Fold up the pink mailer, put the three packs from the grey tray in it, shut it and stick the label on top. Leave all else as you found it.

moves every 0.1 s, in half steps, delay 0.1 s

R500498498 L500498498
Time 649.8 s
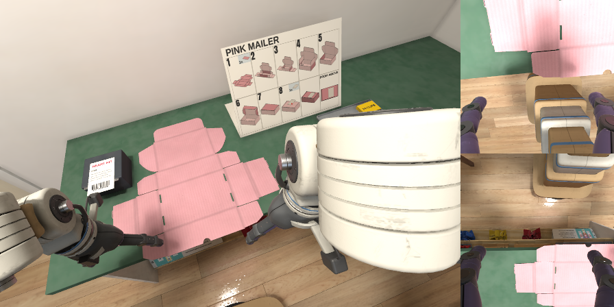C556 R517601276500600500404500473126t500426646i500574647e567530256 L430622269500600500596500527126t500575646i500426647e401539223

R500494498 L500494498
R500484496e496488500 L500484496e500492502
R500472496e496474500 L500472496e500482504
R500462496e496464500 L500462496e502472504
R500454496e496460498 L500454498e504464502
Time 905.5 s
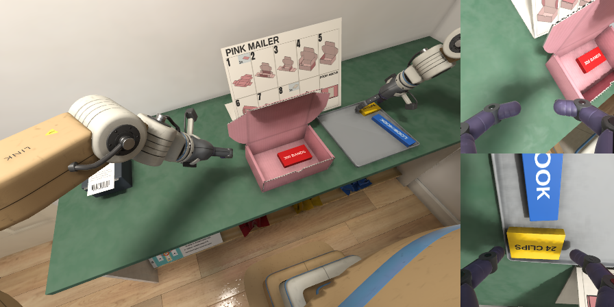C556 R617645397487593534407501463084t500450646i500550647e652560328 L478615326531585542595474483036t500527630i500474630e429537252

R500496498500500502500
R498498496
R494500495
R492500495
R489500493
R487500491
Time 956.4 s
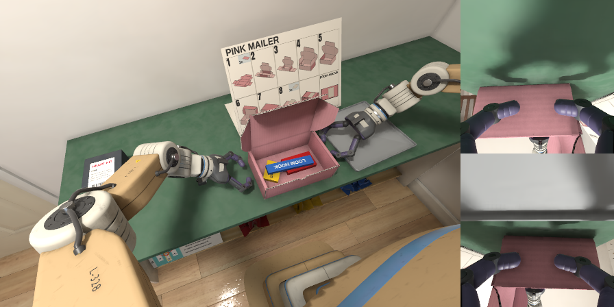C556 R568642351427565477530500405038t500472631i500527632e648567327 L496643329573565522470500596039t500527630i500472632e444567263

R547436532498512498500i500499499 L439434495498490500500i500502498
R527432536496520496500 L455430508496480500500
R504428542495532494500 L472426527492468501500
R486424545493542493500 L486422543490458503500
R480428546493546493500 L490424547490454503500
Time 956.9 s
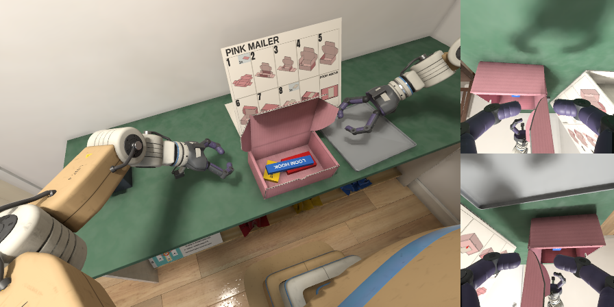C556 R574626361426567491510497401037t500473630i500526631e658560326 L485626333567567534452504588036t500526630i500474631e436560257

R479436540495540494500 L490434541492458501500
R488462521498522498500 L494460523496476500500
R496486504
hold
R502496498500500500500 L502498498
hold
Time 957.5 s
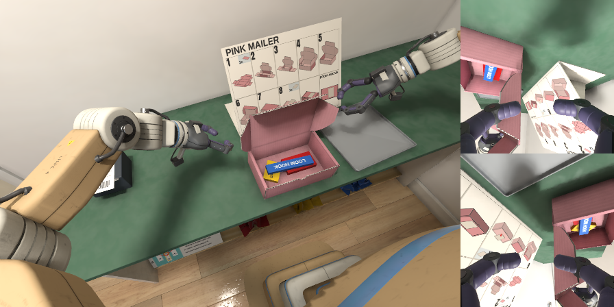C556 R570615369428569505487494401037t500473630i500526631e660557326 L484615341556569545433507574036t500526630i500474630e434556255

R495498494 L508498499
R481498488498500498500 L527500506498502500500
R472496482498498498500 L541500510498504498500
R476496482500494500500 L535500507498508498500
R480496480500486502500 L526500500500514500500
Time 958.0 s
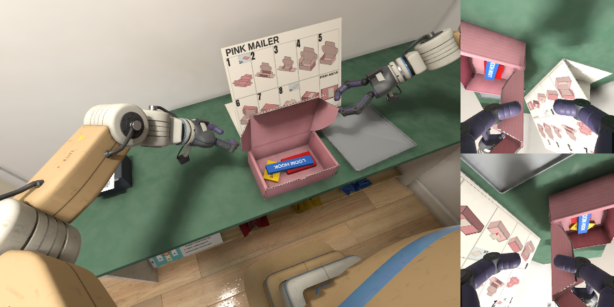C556 R567615367429570504487493401037t500473630i500526631e658557327 L489615342558569543434508575036t500526630i500474630e436557258

R480496480498480502500 L526496496502520498500
R476496480498476502500 L528496498502524498500
R476496482500472502500 L528498500500526498500
R477496486500472502500 L526496504500526498500
R479496488500476502500 L524496504500526498500
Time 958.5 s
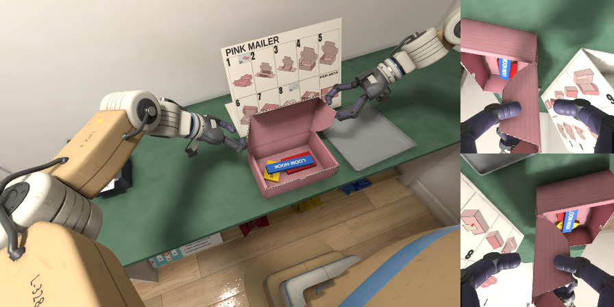C556 R561615362428569490507492401037t500473630i500526631e650556331 L496616342566568531450509586036t500526630i500474630e441555266

R485494491500480502500 L520496502502520500500i500499501
L512494499502510500500
R497496494 L504496498
hold
hold
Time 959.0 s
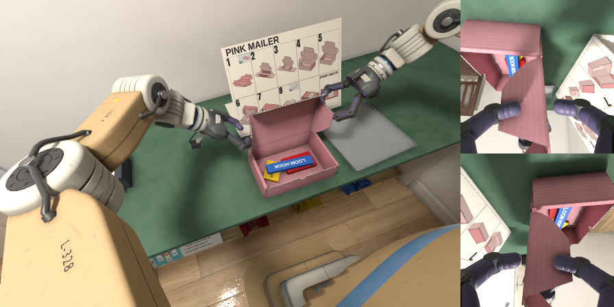C556 R557615361429568479521492403036t500473630i500526630e642553333 L500615343571567522463509593036t500526630i500474631e447553273

hold
hold
L504496496
hold
L502498496
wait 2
R485498491498480500500 L518498502498520498500
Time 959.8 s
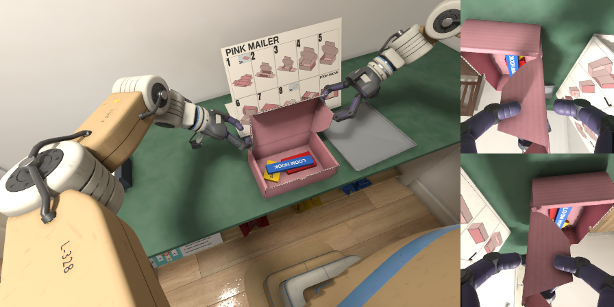C556 R557615361429568479521492403036t500473630i500526630e642553333 L500615343571567522463509593036t500526630i500474631e447553273

R471496486496462502500 L533498507498538496500i500500499
R467492491498470502500i500501501 L531492513502530498500
R471490490502482502500 L529490508504518500500
R474492482502494500500 L528492498502506500500i500500501
R476492480502504498500 L528492498500496502500
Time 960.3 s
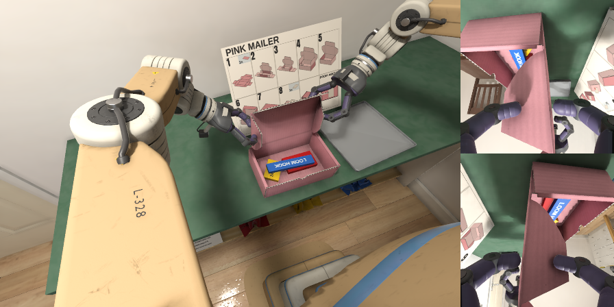C556 R550614359435566463542491410037t500473630i500526631e623548335 L507615345575566506484510598036t500526630i500474629e463548286

R479494484500512498500 L526494498498488502500
R483496487500514500500 L522494498500486500500i500499501
R483496489502514500500 L518496498500486500500
R487496491502514500500t500501500 L514494501500486502500
R494496495500508500500 L510494499
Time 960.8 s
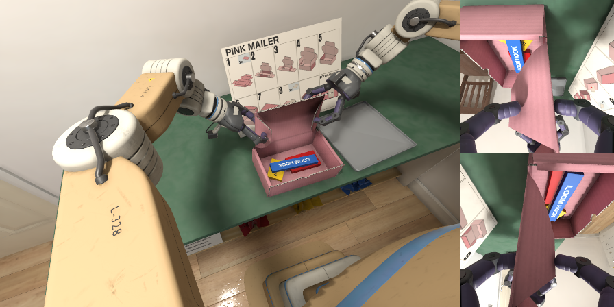C556 R545614356432567471532491406038t500473630i500527631e627551335 L512615346574566513474510596037t500527630i500474631e459551283

R500496496i500499499
Lt500500499
Li500501500
hold
hold
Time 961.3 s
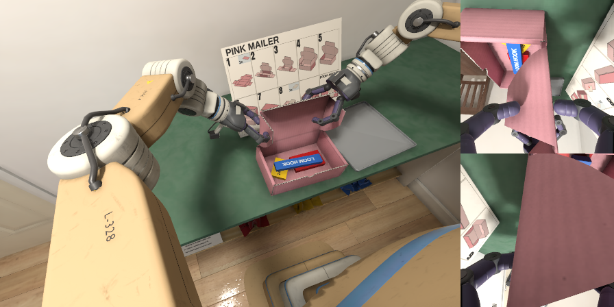C556 R544613356431567472530491405036t500474630i500526631e629552335 L513614347573567515472510595037t500527630i500473631e457552282

hold
R502498504500502500500t500504500i500495500 Li500502500
R503500510500506500500
R503500512500506500500t500504500i500495500
R503498512500504498500t500503500i500495500
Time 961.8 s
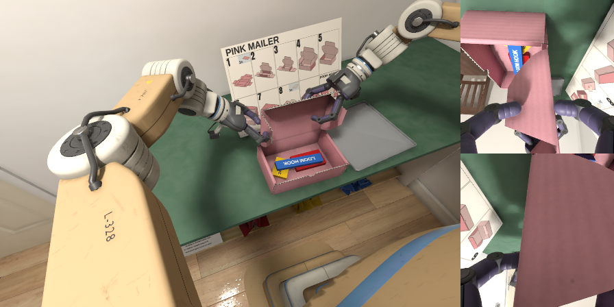C556 R545614358430567474527491404029t500477630i500523630e629553335 L513614347573567515472510595036t500527630i500474631e457552282

R503498506i500495500
R500498500502502500500t500502500i500495500
Rt500503500i500495500
Rt500504500i500495500 Li500499500
Rt500504500i500495500
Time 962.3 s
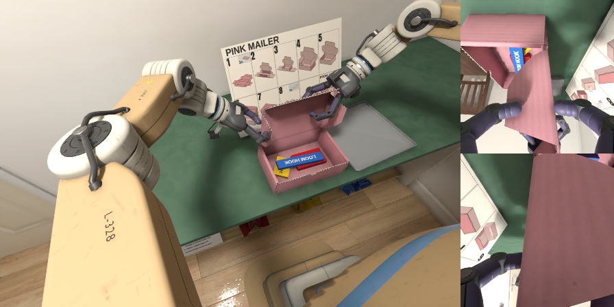C556 R545614360430567475525491404019t500481630i500516630e628552335 L513614347573567515472510595036t500527630i500475631e457552282

R501496494t500504500i500495500
Rt500504500i500495500
Rt500501500i500495500
Rt500498499i500495500
Ri500495500
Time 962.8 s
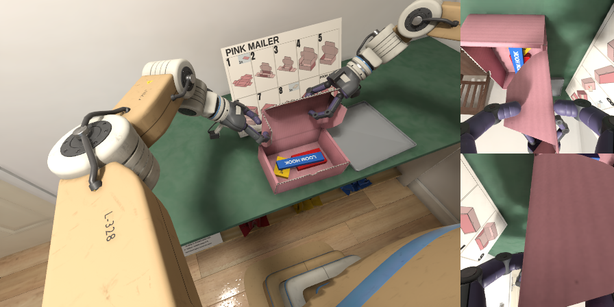C556 R545614360430567475525491404008t500485631i500509631e628552335 L513614347573567515472510595036t500527630i500474631e457552282

Rt500502499i500498499
R501496494t500508497i500493495
Rt500513495i500487491
Rt500514492i500484488
Rt500511493i500486490
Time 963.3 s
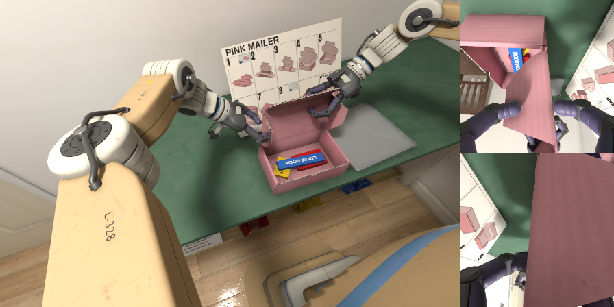C556 R545614360430567475525491404000t500488629i500503628e629552335 L513614347573567515472510595037t500527630i500474631e457552282

Rt500512493i500484489
R499498494i500484490 L502496498
R497496494 L500496502
R491496493i500484489 L500494502
R485496491 L502494498
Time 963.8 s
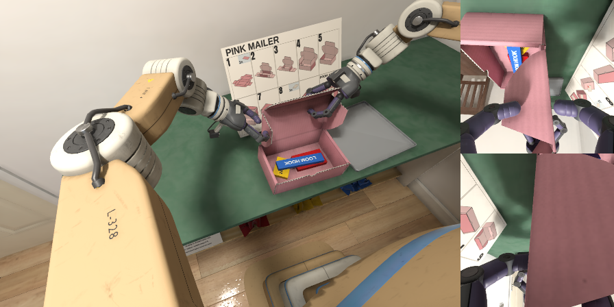C556 R544614360430567475525491404000t500489629i500503629e629552335 L513614347573567515472510595037t500527630i500473631e458551282

R481496490
R479498490
R479498490 Li500501501
R477496488 L502494496
R479496490
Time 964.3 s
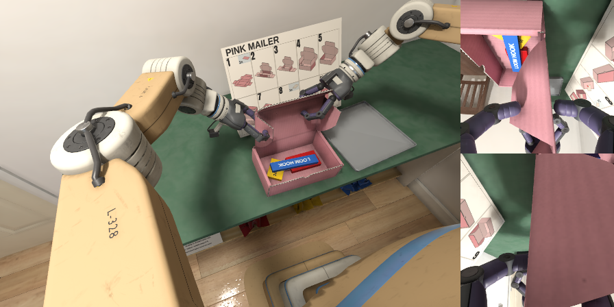C556 R539614358430567475526491404000t500489629i500503629e625553334 L512614347573567515472510595036t500527629i500474631e458551282

R483496489
R489496491
R495496494 L503498494
hold
hold
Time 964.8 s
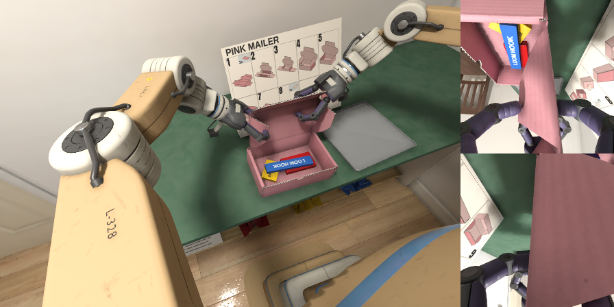C556 R535614357430567475526491404000t500489629i500503629e622553334 L513613347573567515472510595036t500527629i500474631e458551282

Li500500499
hold
hold
hold
hold
L502496500t500495500
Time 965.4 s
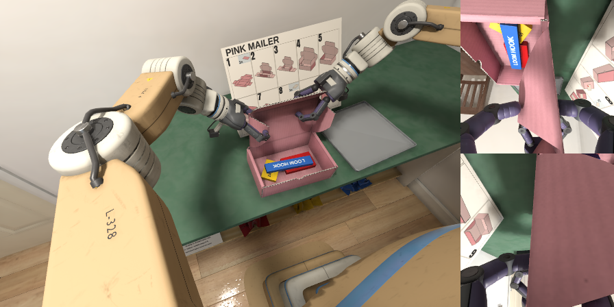C556 R535614357430567475526491404000t500489629i500503629e622553334 L513614347573567515472510595037t500527629i500474630e458551282

L500496504
L503496508
L503496508t500501500i500505499
L503496508t500499499i500509497
L503496506t500500499i500506498
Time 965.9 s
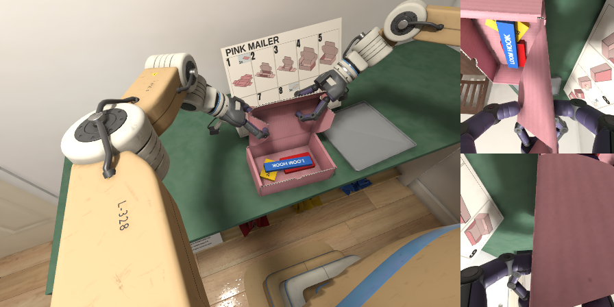C556 R535614357430567475525491404000t500489629i500503629e622553334 L512613350573567515472510595033t500523630i500474630e461550284

L500496502t500498499i500505498
Lt500498500i500503500
Li500504499
hold
Lt500498500i500504499
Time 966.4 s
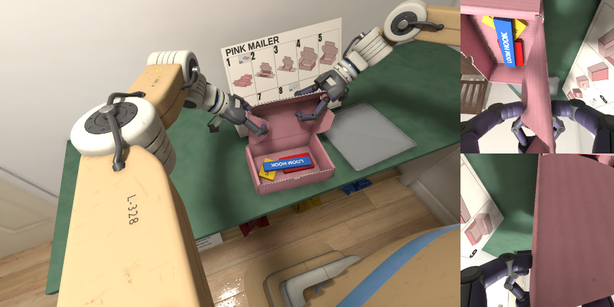C556 R535614357430567476525491404000t500489629i500503629e622553334 L512613351573567515472510595026t500521629i500479629e464549286

Li500504499
hold
Lt500499500i500504500
Lt500499500
Lt500498500i500504499
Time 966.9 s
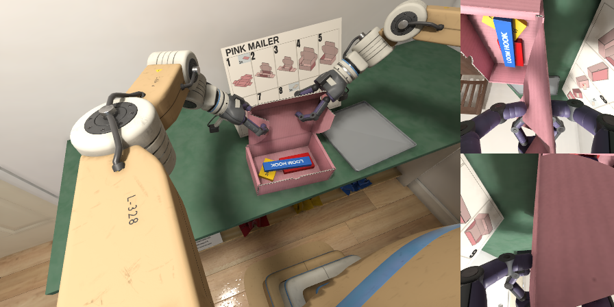C556 R535614357430567476525491404000t500489629i500503629e622553334 L512613351573567515472510595021t500519629i500481629e464549286

R502496496 Lt500497499i500505498
Lt500497499i500506498
Lt500497499i500506498
Lt500496499i500506498
Lt500495499i500506498
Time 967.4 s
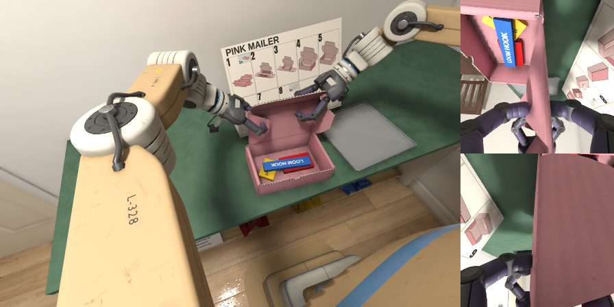C556 R535614357430567475525491404000t500489629i500503629e622553334 L512613351573567515472510595015t500516628i500485629e464549286

Li500506498
L503496492t500496499i500506498
Lt500496499
Lt500495499i500505499
Lt500495498
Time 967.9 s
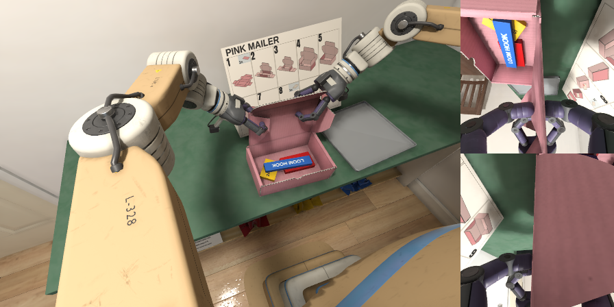C556 R535614357430567475526491404000t500489629i500504629e622553334 L512613351573567515472510595006t500512628i500489628e463549286

Lt500495498i500505499
R502498496t500510494i500486490 Lt500495498
R504502496t500504498i500494496 Li500506498
R508506497t500499500i500501500 Lt500495498
Rt500497500i500503500 L504498496
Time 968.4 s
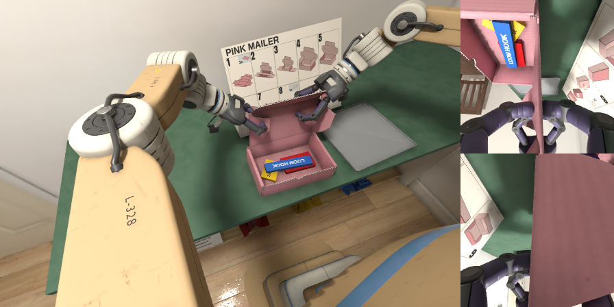C556 R536614357430567475526491404000t500489629i500504629e622553334 L512613351573567515472510595004t500511629i500490629e463549286

R508504497t500495500i500505500 L504500496t500494497i500507497
R518486498t500486500i500518500 Li500508497
R530466503502502500500t500484500i500521501 Lt500493496i500510495
R539456507t500490500i500516501 Lt500492495i500512494
R543458506t500497500 Lt500491494i500514492
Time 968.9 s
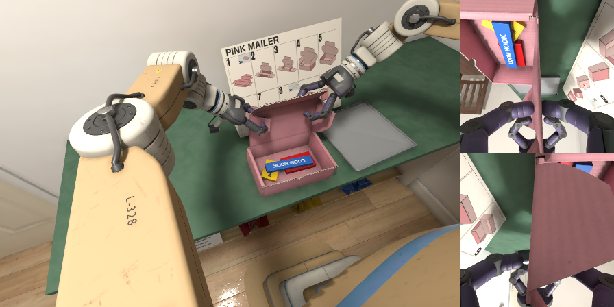C556 R540610359430568477524492403031t500474630i500521630e626552335 L513613351573567515472510596004t500510629i500490629e463549286

R545460506500500502500i500503501 Lt500489493i500516491
R549464506t500501501 Li500517490
R555476507500504500500t500501500
R563492509500508498500
R557516505500510500500 Lt500488492
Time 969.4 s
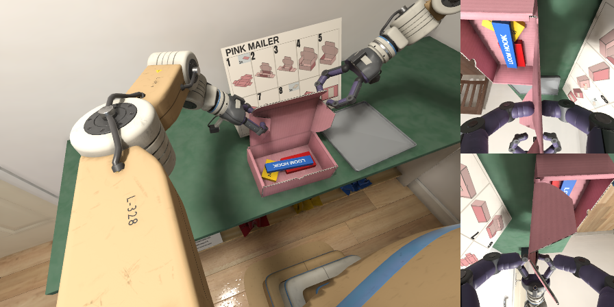C556 R554602362429568479522493403036t500473630i500526631e639548335 L513613351573567515472510596004t500510629i500490629e464549286

R546534502500514500500
R536550497500516498500
R526554494500518498500
R514538495500512500500
R504514496
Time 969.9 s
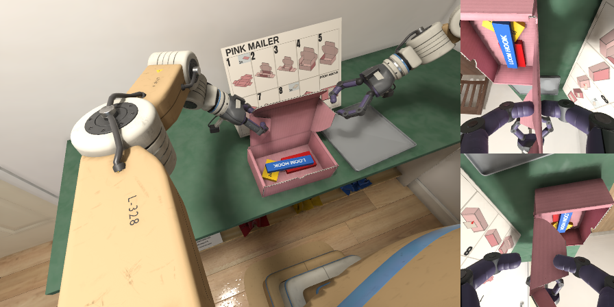C556 R565615362428568489508492401036t500474630i500526631e653557329 L513613351573567515472510596004t500510629i500490629e464549286

hold
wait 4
R498496498
hold
hold
R486496499500502500500
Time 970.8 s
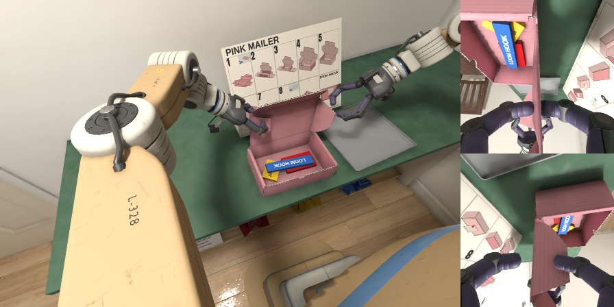C556 R565615363428568490507493401036t500474630i500526631e653557329 L513613351573567515472510596004t500510629i500490629e464549286

R472496500500504500500
R469494495500494500500
R475496490500482500500
R473498488500474502500
R471498488500470502500
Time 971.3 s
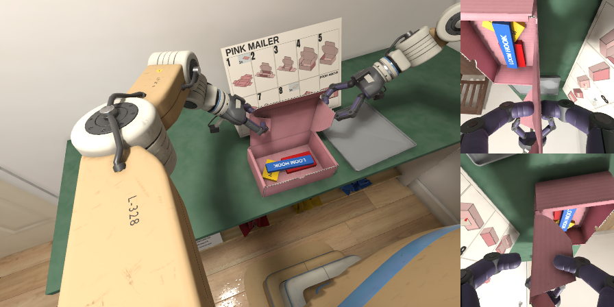C556 R559615362428568486513492401036t500474630i500526631e646556332 L513613351573567515472510596004t500510629i500490629e464549286

R469496487500468502500
R471494486500470502500
R475492488500480500500
R477490490500488500500
R487494489
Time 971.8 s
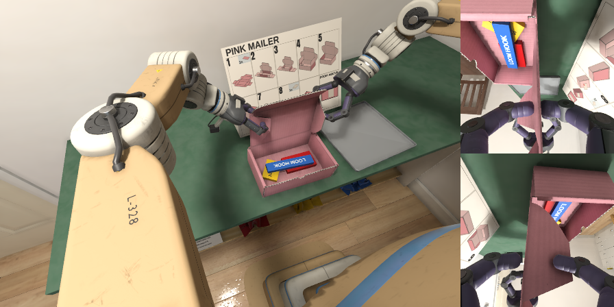C556 R551615360433566467538492408036t500474630i500526631e625549335 L513613351573567515472510596004t500510629i500490629e464549286

hold
hold
hold
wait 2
R501498492
Ri500501500
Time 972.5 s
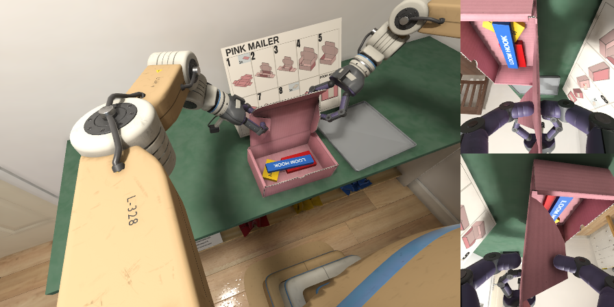C556 R549614359434566465540492409036t500474630i500526631e621548335 L513613351573567515472510596004t500510629i500490629e463549286

hold
hold
R491496489500508498500
R481494486500514498500
R479492486500518498500
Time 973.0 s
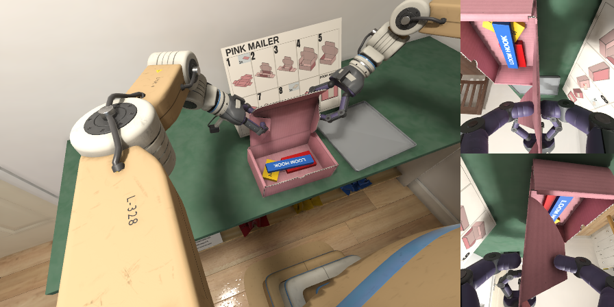C556 R549614358434567466538492408037t500474630i500527630e623549335 L513613351573567515472510596004t500510629i500489629e464549286

R481492490500518500500
R489492493500510500500i500499500
R495494494500504500500
hold
hold
